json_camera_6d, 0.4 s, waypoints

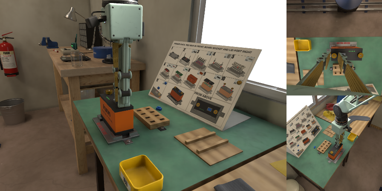R -63 2 556, -2 94 34, -34 -33 88, 34. Camera 325, 2 -94 -34
{"arm": {"position": [-0.063, 0.002, 0.556], "rotation": [-0.939, 0.098, -0.328, -0.342, -0.326, 0.881], "gripper": 0.034}}

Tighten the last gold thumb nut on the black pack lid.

{"arm": {"position": [-0.062, 0.002, 0.556], "rotation": [-0.521, 0.280, -0.806, -0.853, -0.195, 0.484], "gripper": 0.034}}
